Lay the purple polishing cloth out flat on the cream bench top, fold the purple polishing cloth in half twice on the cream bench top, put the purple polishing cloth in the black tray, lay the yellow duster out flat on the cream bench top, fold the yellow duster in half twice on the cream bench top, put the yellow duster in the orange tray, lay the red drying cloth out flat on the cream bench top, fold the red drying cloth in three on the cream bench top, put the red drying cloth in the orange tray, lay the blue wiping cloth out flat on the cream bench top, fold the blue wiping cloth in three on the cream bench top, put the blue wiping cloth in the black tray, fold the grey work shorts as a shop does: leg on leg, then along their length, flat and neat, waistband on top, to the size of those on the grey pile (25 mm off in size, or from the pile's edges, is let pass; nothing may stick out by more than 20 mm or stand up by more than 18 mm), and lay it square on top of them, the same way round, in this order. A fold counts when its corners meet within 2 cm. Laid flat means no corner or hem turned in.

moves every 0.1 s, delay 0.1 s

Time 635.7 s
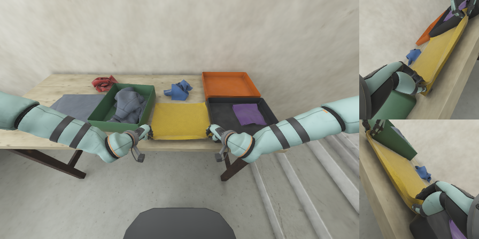C550 R535619324489595528464470588000t514534603i518546604m504546604e604537288 L466618323511595528464530412000t511467605i518456606m503458606e397535288 E500540

R499506494509501504500 L498506495510500496500
R499507495510501504500 L498508495510500496500
R499506495510500503500e501520499 L499507496509500496500
R499505495509500503500 L498507496509500496500
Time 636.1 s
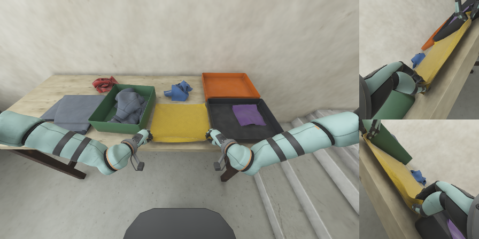C550 R534622323484589542468455584000t514534603i518546604m504546604e606548288 L465621322516589542467545417000t511467605i518456606m503458606e392547286 E500540

R498505495507501503500 L498506496508500497500
R498505496505501502500 L499504497505500498500
R499502498503500501500e503509497
L500501499501500499500
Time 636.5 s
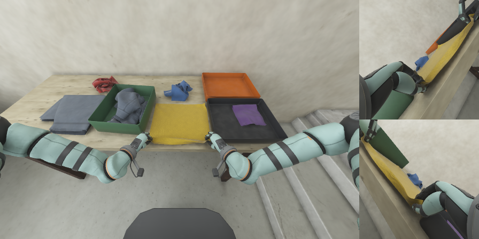C550 R533624321481584551471445579000t514534603i518546604m504546604e607555287 L465623321520584551469555422000t512467605i518456606m503458606e391554284 E500540

hold
hold
R500501499 Lt502485495
Rt500501499i499499499m500502500 L501501499t502492497i500505498m500500498
Rt499492501i499507501m500508501 Lt501504499i500494500m500490499
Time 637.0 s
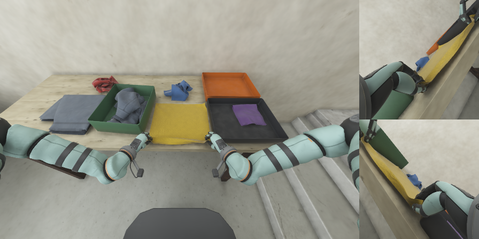C550 R533623321481583552471445578000t514534603i518546604m504546604e607556286 L465623321521583552469556423000t511467605i518456606m503458606e390554284 E500540

R501500498t499486501i500512501m500512501 L500500498t501513500i500484501m500484500
R500499498501500501500t499487502i500511501m500510501 Lt501515500i499485499m500485500e502497502
Rt500492501 L500500498501500501500t500511500i500491499m500492500
Lt500504500i500497499
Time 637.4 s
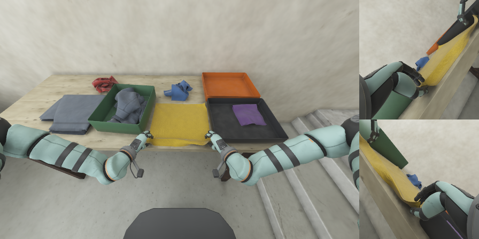C550 R533623321481583552471444578021t512523604i518556605m504557605e608556286 L465623320520583552469556423019t513476605i518444606m503444605e391554284 E500540

L500500499500500500500t500502500
Rt500498500 Lt500502500
L500501499
Lt500501500
R500501498t500495500i500503500m500503500 L500501498t500504500i500497500m500496500
R500500496t501488500i500509500m500509500 L500500496t500511500i500491500m500491500
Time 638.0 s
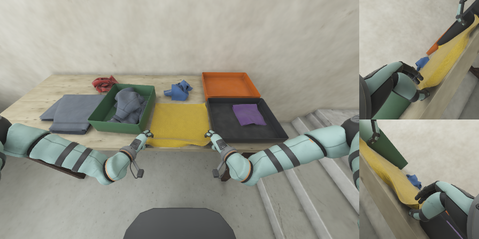C550 R533623321480583553471444578026t512520604i518559605m503559605e608556286 L465622320520583552469556423026t513480604i518441605m503441605e391553284 E500540

R500500494501501500500t501486500 L500500494501500499500t500513500i500492500
R501500491502501500500t501486500 L500500491502500499500t500513500
R501500489502501501500t500487500 L500500489503500499500t501512500
R500499488502502501500 L499500488503500499500t501511500
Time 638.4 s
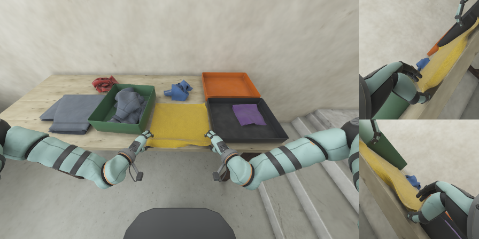C550 R534622318481582554472442577041t513513604i518567605m503567605e608557285 L465621317521582554470558424041t512486604i518433605m503433605e390555284 E500540

R500499488503502501500t500490500 L500500489502500499500t501509500
R500499489503501501500t500497500e500507498 L500499489502500498500t500499500
R500499489503501501500t500504500 L500498489503500498500t500495500
R499498489504502501500t500506500 L501498488505500498500t500494500e500506498
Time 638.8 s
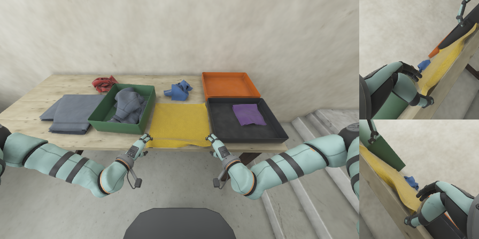C550 R534621313481579558475439575050t513504604i518567605m503567605e609561283 L465621313523579557471561426049t513494604i518433605m503432605e388558281 E500540

R498497489505503501500t500506500 L502497489505500498500
R498497491505502501500 L502497491504500499500
R499498494503501501500 L501499494503500499500
L501500497
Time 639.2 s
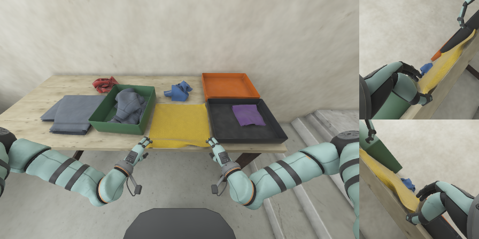C550 R533620310481575563478434572044t513511604i518567605m503567605e609567282 L465620309524575562472566430044t513490604i518433605m503432605e388562281 E500540

hold
R500501499501500500500
hold
hold
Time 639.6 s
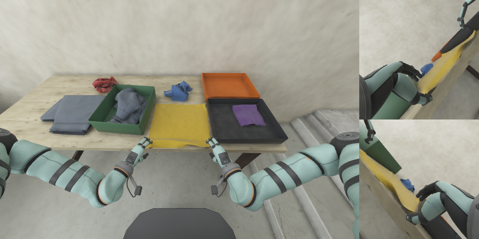C550 R533620309481575564479433571044t513511604i518567605m503567605e609568282 L465620309525574562473567431044t513490604i518433605m503432605e388562280 E500540

R500497504498500499500 L500497504499501501500
R500493509496499499500 L502492509497501502500
R500488514493497498500 L503488513494502503500
R501485518491496497500e501458508 L504485517492502504500
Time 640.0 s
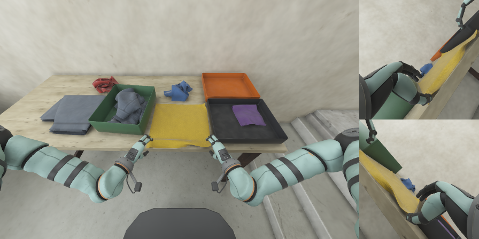C550 R533618312482578560477437574044t513511604i518567605m503567605e610565282 L466617312524577559470564429044t513490604i518433605m503432605e388559281 E500540

R500484520491496497500 L504484519491501504500
R500485521491497497500 L504484521491501504500e507463506
R500488525491498497500 L503488525492500506500
R501492529491499496500 L503493529492498507500
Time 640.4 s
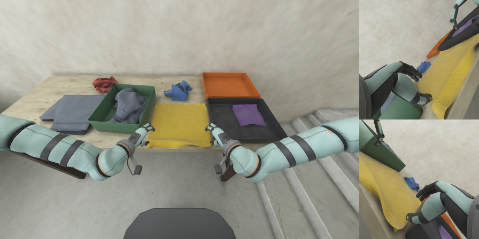C550 R533611321483586548470449581044t513511604i518567605m503567605e610547285 L468610321520585548465552422044t513489604i518432605m503432605e390544284 E500540

R500494532491499496500e490470505 L503495532492497507500e519474512
R500494533490499497500 L504495532492496508500
R500494533490499497500 L503494531492496508500
R500494531491499496500e482475508 L503493531493497507500
